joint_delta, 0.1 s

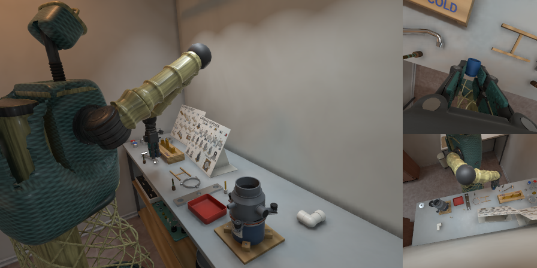R joints 118 14 49 127 -84 -48 124, 504 39 117, 0 0 -100, -40 -92 0, 24. Torso joints 660. Base. Camera -395 -957 667, 77 55 -32, 56 -83 -7

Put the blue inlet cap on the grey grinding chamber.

R500500500500500500500490 B500500499
